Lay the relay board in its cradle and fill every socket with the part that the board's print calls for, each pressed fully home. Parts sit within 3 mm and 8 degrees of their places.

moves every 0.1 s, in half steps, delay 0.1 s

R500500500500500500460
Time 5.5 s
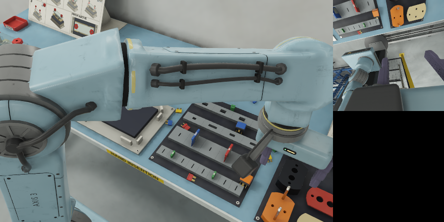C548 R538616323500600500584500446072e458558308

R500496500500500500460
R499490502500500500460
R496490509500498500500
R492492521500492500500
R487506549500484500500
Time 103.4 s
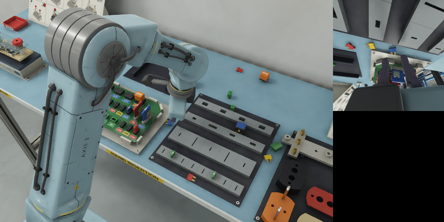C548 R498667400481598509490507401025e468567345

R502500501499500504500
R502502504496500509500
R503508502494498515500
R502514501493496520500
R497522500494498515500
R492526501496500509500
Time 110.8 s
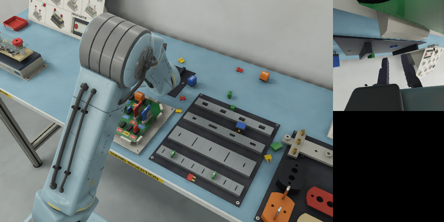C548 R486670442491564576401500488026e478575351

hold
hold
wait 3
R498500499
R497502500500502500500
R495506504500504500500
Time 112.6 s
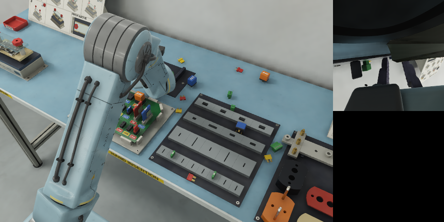C548 R484676448493563577400500490026e475579360

R496504502500500500475
hold
hold
hold
hold
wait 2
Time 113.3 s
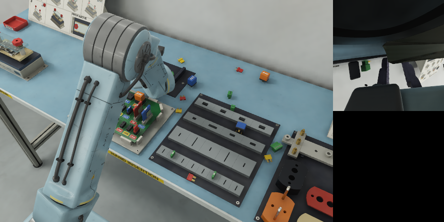C548 R483676448493563577400500490023e475579360

hold
hold
hold
hold
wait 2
Re483498510
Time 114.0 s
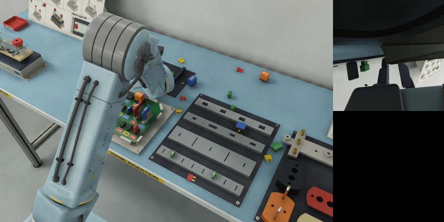C548 R483676449493563577400500490018e475579361

Re468498517
Re464498519
Re464498519
Re466500520
Re463502520
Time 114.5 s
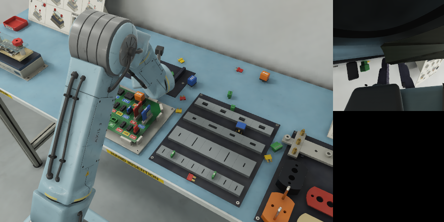C548 R483676449493563577400500490018e466578365

Re463502520
Re463504520
Re463506520
Re463506520
Re462508522
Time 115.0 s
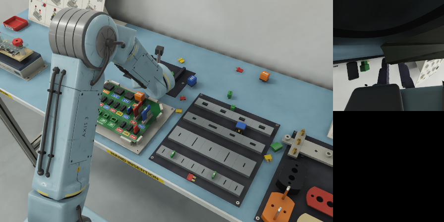C548 R483676448493563577400500490018e457579369

Re461510524
Re461510524
R502496501e471504513
R500486500
R497464498497500498500
